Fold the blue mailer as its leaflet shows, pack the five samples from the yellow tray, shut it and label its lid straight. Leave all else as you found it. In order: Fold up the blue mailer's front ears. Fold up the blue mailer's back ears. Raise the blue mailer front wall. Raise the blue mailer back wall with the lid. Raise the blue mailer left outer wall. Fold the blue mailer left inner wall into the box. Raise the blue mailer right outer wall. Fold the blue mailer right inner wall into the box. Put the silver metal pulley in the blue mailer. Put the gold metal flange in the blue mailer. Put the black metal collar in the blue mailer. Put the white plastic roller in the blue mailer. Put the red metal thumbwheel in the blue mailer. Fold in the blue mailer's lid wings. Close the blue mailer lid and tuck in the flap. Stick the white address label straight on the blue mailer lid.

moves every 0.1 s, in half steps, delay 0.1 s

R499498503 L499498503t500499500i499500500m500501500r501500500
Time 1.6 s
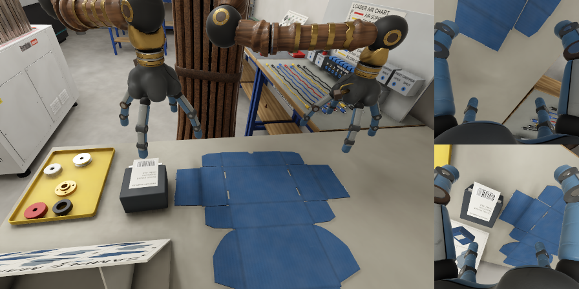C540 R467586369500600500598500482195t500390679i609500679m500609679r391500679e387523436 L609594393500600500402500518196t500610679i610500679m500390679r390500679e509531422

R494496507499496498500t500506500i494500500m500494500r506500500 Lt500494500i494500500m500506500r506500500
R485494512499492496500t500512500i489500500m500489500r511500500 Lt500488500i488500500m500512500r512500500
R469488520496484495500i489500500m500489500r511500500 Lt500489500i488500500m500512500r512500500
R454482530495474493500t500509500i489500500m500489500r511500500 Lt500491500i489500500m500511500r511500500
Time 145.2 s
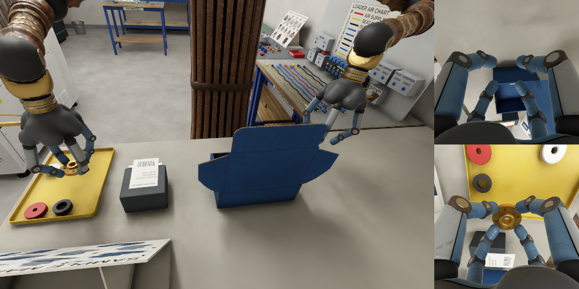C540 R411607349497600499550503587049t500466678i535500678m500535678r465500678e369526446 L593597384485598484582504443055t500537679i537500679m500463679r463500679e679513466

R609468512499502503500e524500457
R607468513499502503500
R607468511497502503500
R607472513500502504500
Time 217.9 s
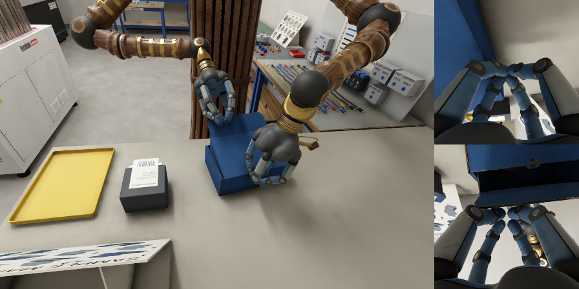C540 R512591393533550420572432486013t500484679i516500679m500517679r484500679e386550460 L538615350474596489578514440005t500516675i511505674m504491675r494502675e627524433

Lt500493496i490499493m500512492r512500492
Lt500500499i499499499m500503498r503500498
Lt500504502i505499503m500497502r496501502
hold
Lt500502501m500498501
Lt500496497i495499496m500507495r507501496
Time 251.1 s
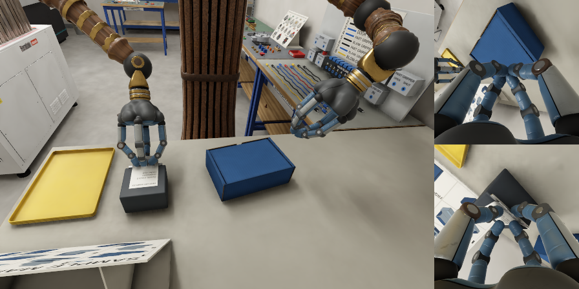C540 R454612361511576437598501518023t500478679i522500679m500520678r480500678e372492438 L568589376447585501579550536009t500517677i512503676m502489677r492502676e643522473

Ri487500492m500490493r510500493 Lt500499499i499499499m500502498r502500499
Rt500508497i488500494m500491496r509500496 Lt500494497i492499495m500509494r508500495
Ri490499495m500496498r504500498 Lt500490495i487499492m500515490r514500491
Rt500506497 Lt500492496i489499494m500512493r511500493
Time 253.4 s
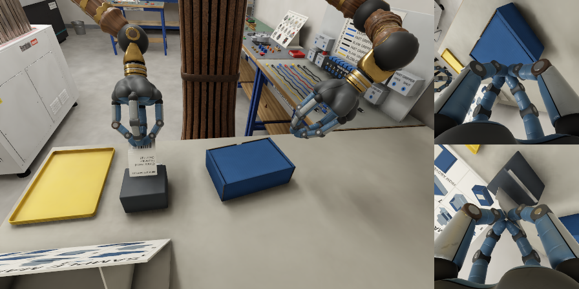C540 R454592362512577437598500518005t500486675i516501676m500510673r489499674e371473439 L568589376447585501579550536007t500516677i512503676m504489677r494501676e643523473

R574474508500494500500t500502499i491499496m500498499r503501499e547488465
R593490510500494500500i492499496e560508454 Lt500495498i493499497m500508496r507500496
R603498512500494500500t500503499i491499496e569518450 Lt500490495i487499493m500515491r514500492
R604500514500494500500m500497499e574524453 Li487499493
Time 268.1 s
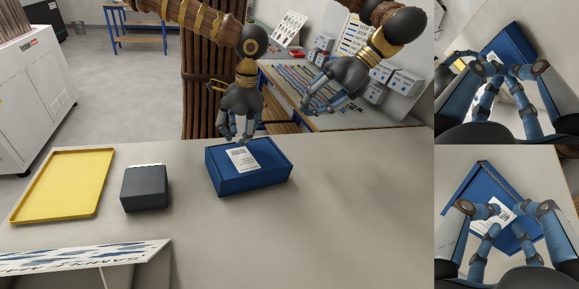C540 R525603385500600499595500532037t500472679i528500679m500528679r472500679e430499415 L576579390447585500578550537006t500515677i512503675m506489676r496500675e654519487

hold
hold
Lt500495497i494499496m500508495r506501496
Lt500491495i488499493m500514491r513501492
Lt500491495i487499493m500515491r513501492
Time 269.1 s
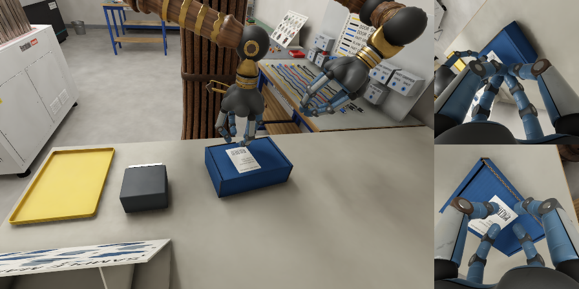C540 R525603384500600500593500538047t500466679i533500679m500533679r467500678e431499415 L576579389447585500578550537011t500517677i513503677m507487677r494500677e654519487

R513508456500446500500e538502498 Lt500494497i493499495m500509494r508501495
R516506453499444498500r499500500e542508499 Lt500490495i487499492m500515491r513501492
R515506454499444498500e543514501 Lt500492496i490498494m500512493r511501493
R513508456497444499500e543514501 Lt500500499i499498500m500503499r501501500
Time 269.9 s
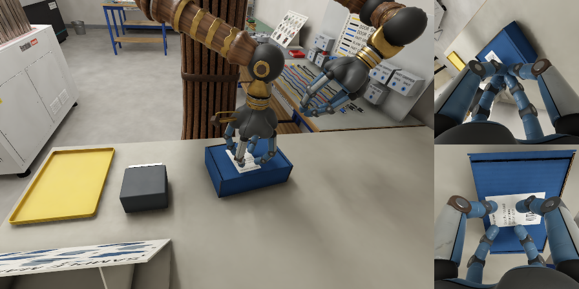C540 R532609367500600501546499589051t500465679i536500679m500536679r464500679e445503415 L577579389447585500578550537011t500517678i514503677m507487677r494500677e654519487

R496518501e512518504 Lt500492495i489499493m500513492r511501493
Rt500498501e510510503 Lt500490495i487499492m500515491r513500492
R497500508r499499501 Lt500496498i494498497m500507496r506500497
R494482513t500497501 Lt500502501i502498501m500499500r498500501
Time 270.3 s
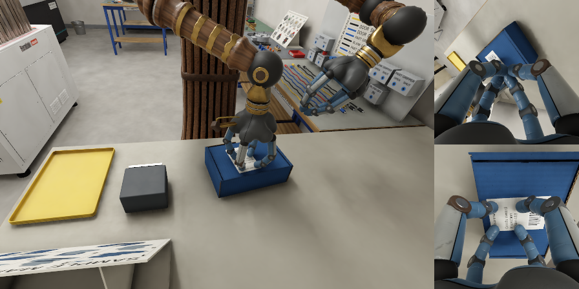C540 R532612367500600499545501589050t500466678i536500679m500536679r465501678e446505415 L576578390447585500578550537006t500515676i512503675m506489676r496500675e654519487

R489478528r499499501
R480482544t500499500
R480498548t500501500r501500500 Lt500499500i499499500m500503499r501501500
R484510538e486506503 Lt500494497i493499496m500510495r508501496
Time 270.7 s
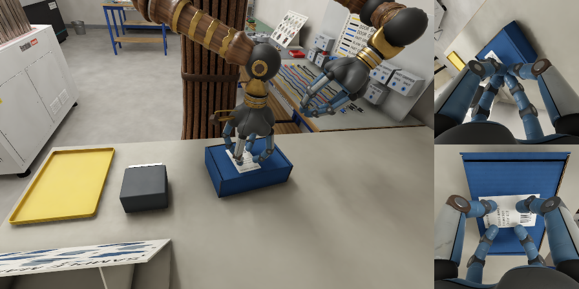C540 R530609372500600500545500589053t500463679i536500679m500536679r463499679e440502414 L577579389447585500578550537011t500517677i514502676m507486677r494500676e654519487

R491522523e501512504 Lt500490494i487499492m500515491r513501491
R497526508e510514503 Lt500492496i489498494m500513493r511501493
R499520503 Lt500499500i499498500m500503499r501501499
Lt500502501i502498501m500499501r498500501
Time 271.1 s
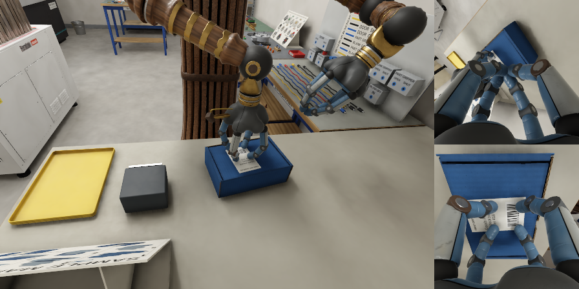C540 R528612377500600499545501589051t500465678i536500679m500536679r465500678e438503415 L576579390447585500578550537006t500515676i512503675m507489676r496500675e654519487

Rr498500501
Rt500498501
Lt500499499i499499499m500503498r501501499
Rr497499501 Lt500494497i492499496m500509494r508501495
Rt500497501 Lt500490495i487498493m500515491r513501492
Rr497499502 Lt500493496i490498494m500512493r510501494
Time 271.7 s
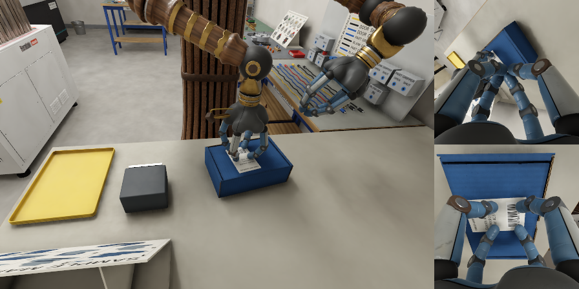C540 R528612377500600499545501589051t500465678i536500679m500536679r466500678e438503415 L576579390447585500578550537008t500515677i512503676m507488676r495500675e654520486

Rt500497502 Lt500501500i500498500m500502499r500501500
Rr496499502 Lt500502501i502498501m500499501r498500501
Rt500497502 Lt500502501
Rm500501500r496499502 Lr499500501
R497514503502500499500t500496502 Lt500496498i495499497m499507496r506501497
R498514505501500497500r495499503 Lt500491495i488499493m500514491r512501492
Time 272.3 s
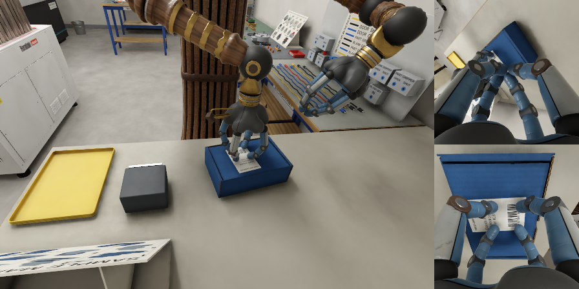C540 R528612377500600498545501589051t500465678i535500679m500536679r466500678e438503415 L576579390447585500578550537011t500517678i514502676m507487678r494500676e654520486

R498514505499498496500m500501501 Lt500490495i487499493m500515491r513501492
R498514505496498495500 Lt500494497i492498496m500510494r508500495
R497514503493500494500t500496502 Lt500501501i502498501m499500500r499500501
R495514504493500492500t500496502r495500502 Lt500502500i503498501m499499500r498500501
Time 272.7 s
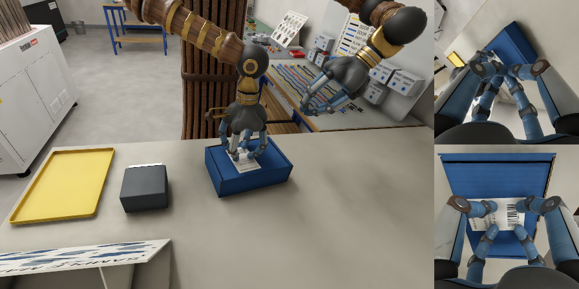C540 R528612377503600495545503589051t500464679i535499678m500535678r465499679e435503415 L576579390447585500578550537007t500515677i512503675m507489676r496500675e654519486

R497514503493500492500 Lt500502500m499500500
Ri501501502r499500500
Rr502501498 Lt500496498i494499497m500508496r506500497
Rt500499500i502502503m501503502r503501498 Lt500491496i488499494m500514492r512500493
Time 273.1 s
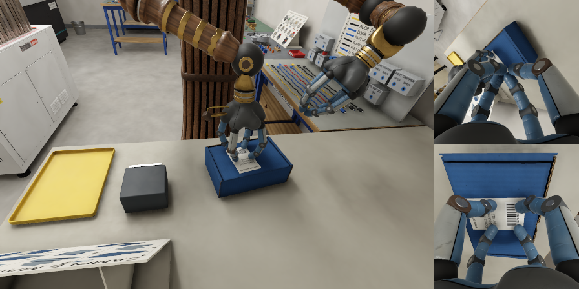C540 R528612377506600492545505589053t500462680i535499677m499535678r461499681e432503415 L576579390447585500578550537011t500517677i514502676m506486677r494500676e654520487

Lt500491495i487499492m500515491r513500491
Lt500495497i492498495m500510494r508500494
Rt500502499i503502503m502503502r501500500 Lt500502501i501498501m500501500r499500501
R499514503i503503503m502504502 Li503499502m500499501r498500502
R499510503 Lt500502501
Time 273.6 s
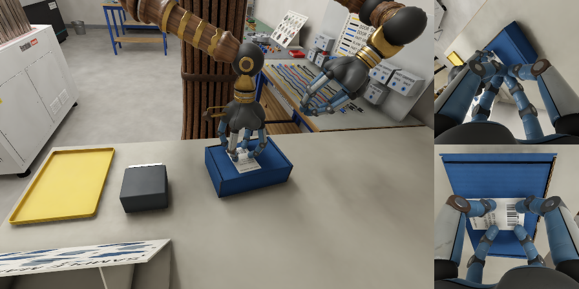C540 R527612377505600492545504589053t500462680i535499678m499535679r464500679e432503415 L576579390447585500578550537009t500516677i513503676m507488677r495500676e654520486

R499502503 Lr499500500
R500484504i504502503 Lt500495497i494499496m500508495r507500495
R500464504 Lt500491495i487498492m500515491r513500491
R497444503i501500500m500499499e494470496 Lt500491495i487498492m500515491r513500492
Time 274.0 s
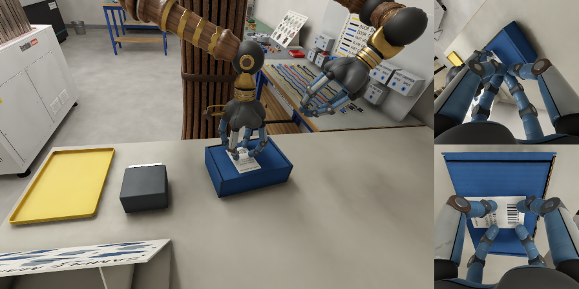C540 R528610377506599492545505589055t500463679i537502681m501538680r464500679e431502415 L577579389447585500578550538008t500516676i513503676m507488677r495499676e654520487

R495438504i498499499m499498499e496466495 Lt500496498i493498496m500509495r507500496
R497454503i498498498e497474497 Lt500502502i502498502m499499501r498500502
R499480503e504494499
Ri499499499 Lt500502501
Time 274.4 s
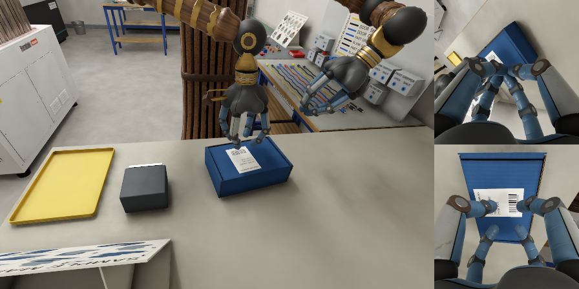C540 R528599378507599491545505589054t500464679i536500680m500537680r464500679e428495414 L576579390447585500578550537009t500516677i513503676m507487677r495499676e654519487

Lm499501499
Lt500495497i494499496m500508495r506500496
Lt500491495i487499492m500515491r513500491
Lt500491495i487499492m500515491r513500491
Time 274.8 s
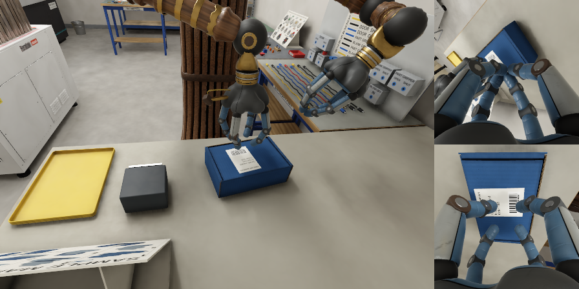C540 R528599377506599491545505589054t500464679i536500679m500537680r464500679e429495414 L577579389447585500578550537009t500516677i513503676m507487677r495499676e654519487

R496498501 Lt500496498i493498496m500509495r507500495
Lt500502501i502498501m500499500r498500501
hold
R497500503 Lt500502501i502499501m499500500r498501501
hold
Lt500495498i494499497m499508496r506501496
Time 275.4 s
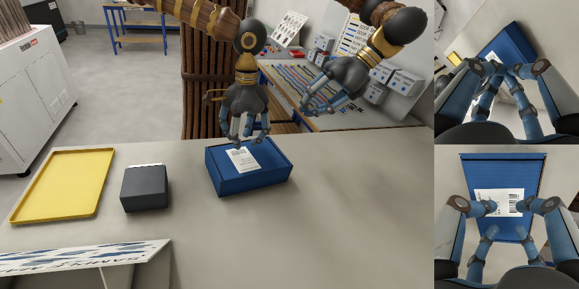C540 R527599377506599491545505589054t500464679i536500679m500537680r464500679e428495414 L577579389447585500578550537011t500517677i514503676m507486677r494499676e654519487

Lt500491495i488499493m500515492r513500492
Lt500491495i487498493m500515492r513501492
Lt500497498i496498497m500506496r505501497
Lt500502501i502498501m500499500r498501501
Lt500502501
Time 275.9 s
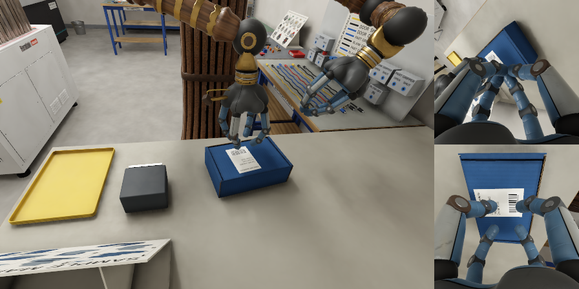C540 R527599377506599491545505589054t500464679i536500679m500537680r464500679e428495414 L577579389447585500578550537007t500515677i512503675m507489676r496500676e654519487

R493494503499502498500t500496500i505500500m500504500r495500500 Lt500504501i504499502m502497501r496500502
R484486502499504498500t500490500i510500500m500509500r490500500 L498496505t500514502i516499503m502484503r481500504
R467474504500508496500t500487500i514500500m500513500r487500500 L497494508t500527502i525499503m503473502r467500504
R449460506502512493500 L497492510t500529501i534499502m497469501r465500502
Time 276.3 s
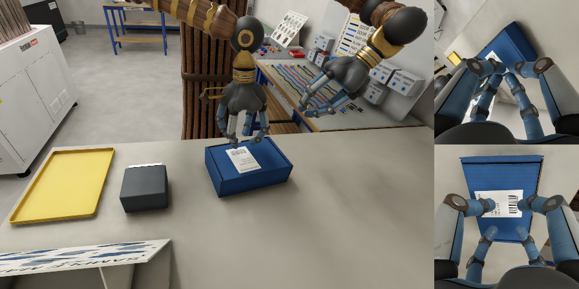C540 R525597377507599491547505588065t500457679i541500679m500542680r458500679e426495414 L577578390447585500578550537025t500524679i521502678m508480678r486500678e654519487

R434450506503516490500i506500500e423480516 L498492511m495472501r472500500
R427446506502518489500e416478521 L499492513i516499500m494483500r482500499
R427446506502520489500e416480526 L501492513
R427446506502520489500e417480529 L501492513m498498500
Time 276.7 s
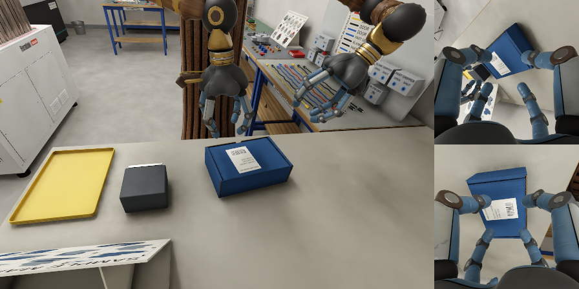C540 R511587378514599490558500581080t500450679i549500679m500550680r451500679e409490418 L577577392447585500578550537080t500549679i550501679m504450679r453500679e655519489

R429444505503518490500e422476532 L501490513i500499500m498500500
R430448507503518490500 L501492513
R440454506503514490500 L500490511
R457468506502510493500 L499490513m499501500
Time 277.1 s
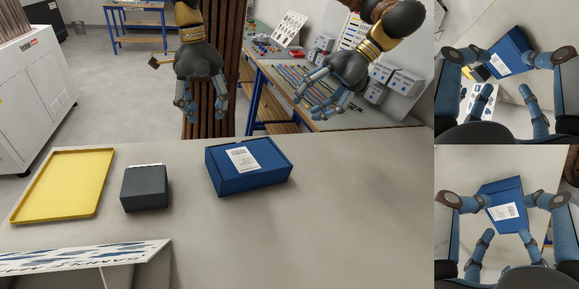C540 R497575379520597489569494572080t500450679i550500679m500550680r451500679e390484425 L577576394447585500578550537081t500549679i550500679m502449679r450500679e657519491

R475482503501506497500 L499492513
R490494502502502499500 L501492513
L502492512m499501500
L502492512
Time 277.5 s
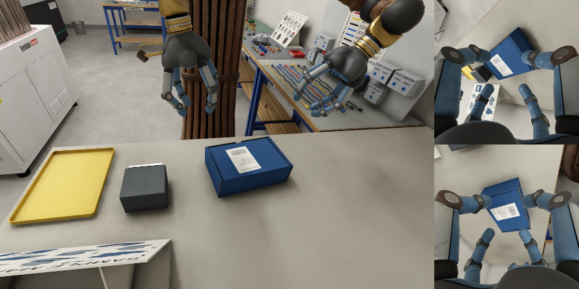C540 R492572379522597489571492570080t500450679i550500679m500550680r451500679e383483430 L577574397447585500578550537080t500549679i550500679m501450679r450500679e657518492

L499492513
L499490513
L501490513
R499498503 L501492513
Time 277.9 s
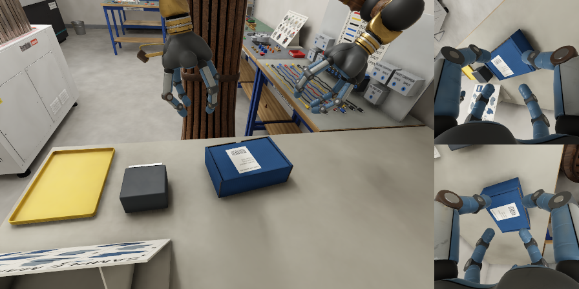C540 R492572379522597489571492570080t500450679i550500679m500550680r451500679e383484429 L578572399447585500578550537080t500549679i550500679m500450679r450500679e658518494

L498492511
L498494507
L500496504
hold
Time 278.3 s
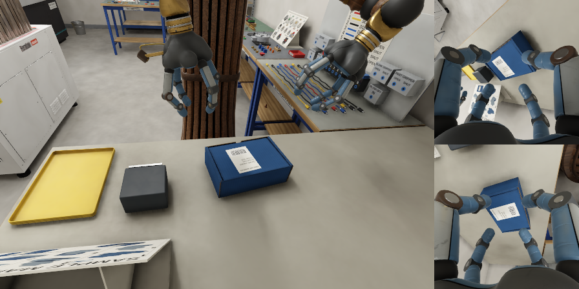C540 R492572379522597489571492570080t500450679i550500679m500550680r451500679e383484429 L578571400447585500578550537080t500549679i550500679m500450679r450500679e659518496

L497498503
hold
hold
hold
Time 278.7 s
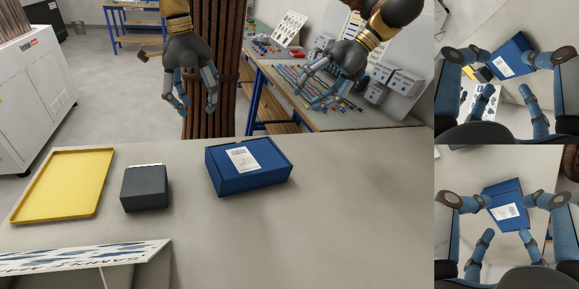C540 R492572379522597489571492570080t500450679i550500679m500550680r451500679e383484429 L578571401447585500578550537080t500549679i550500679m500450679r450500679e659518496

hold
hold
hold
hold
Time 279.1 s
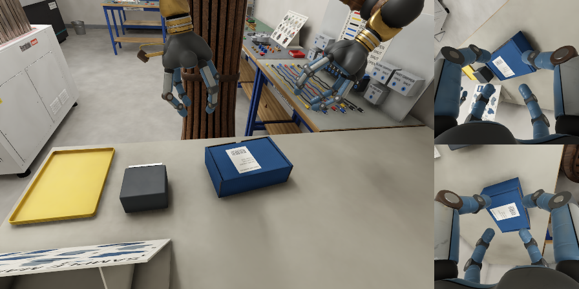C540 R492572379522597489571492570080t500450679i550500679m500550680r451500679e383484429 L578571401447585500578550537080t500549679i550500679m500450679r450500679e659518496

done
